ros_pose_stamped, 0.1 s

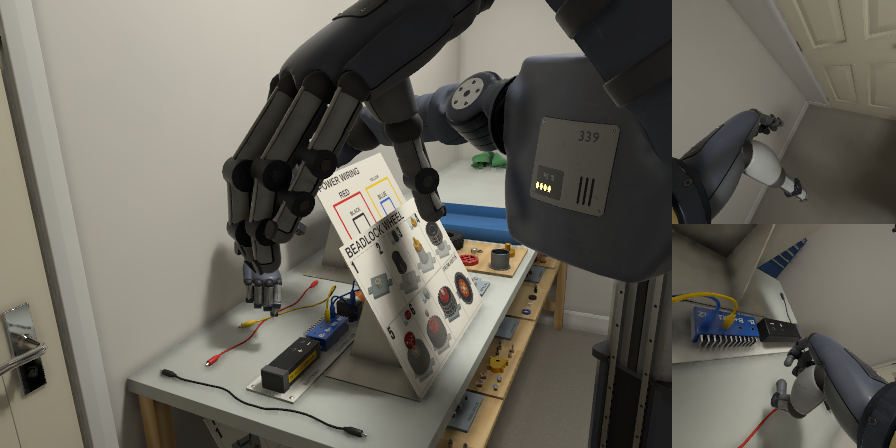R 384 -510 63, 13 11 -99, 13 98 13, 12, tips 18 28 106, 18 66 108, 6 43 74, -10 40 66, -22 40 59. L 575 236 502, 0 0 -100, -100 0 0, 96, tips 15 12 123, 21 -106 124, 4 -106 125, -13 -107 122, -28 -104 102. Camera 718 513 600, -42 -86 -31, -89 45 -4
right_pose: {position: {x: 0.3840, y: -0.5102, z: 0.0630}, orientation: {x: 0.068, y: 0.994, z: 0.061, w: 0.059}}
right_gripper: {position: 0.0116}
right_thumb: {thumb_x: 0.0177, thumb_y: 0.0281, thumb_z: 0.1063}
right_index: {index_x: 0.0176, index_y: 0.0661, index_z: 0.1082}
right_middle: {middle_x: 0.0064, middle_y: 0.0434, middle_z: 0.0739}
right_ring: {ring_x: -0.0096, ring_y: 0.0399, ring_z: 0.0662}
right_little: {little_x: -0.0218, little_y: 0.0398, little_z: 0.0588}
left_pose: {position: {x: 0.5753, y: 0.2362, z: 0.5024}, orientation: {x: 0.707, y: -0.707, z: 0.000, w: 0.000}}
left_gripper: {position: 0.0960}
left_thumb: {thumb_x: 0.0151, thumb_y: 0.0120, thumb_z: 0.1231}
left_index: {index_x: 0.0211, index_y: -0.1057, index_z: 0.1242}
left_middle: {middle_x: 0.0040, middle_y: -0.1062, middle_z: 0.1253}
left_ring: {ring_x: -0.0125, ring_y: -0.1069, ring_z: 0.1215}
left_little: {little_x: -0.0281, little_y: -0.1044, little_z: 0.1022}

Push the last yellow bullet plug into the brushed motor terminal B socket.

right_pose: {position: {x: 0.3967, y: -0.5257, z: 0.0593}, orientation: {x: 0.058, y: 0.987, z: 0.052, w: 0.141}}
right_gripper: {position: 0.0120}
right_thumb: {thumb_x: 0.0177, thumb_y: 0.0282, thumb_z: 0.1063}
right_middle: {middle_x: 0.0064, middle_y: 0.0434, middle_z: 0.0740}
right_ring: {ring_x: -0.0096, ring_y: 0.0399, ring_z: 0.0664}
right_little: {little_x: -0.0207, little_y: 0.0388, little_z: 0.0597}
left_pose: {position: {x: 0.5752, y: 0.2361, z: 0.5024}, orientation: {x: 0.708, y: -0.706, z: 0.000, w: 0.000}}
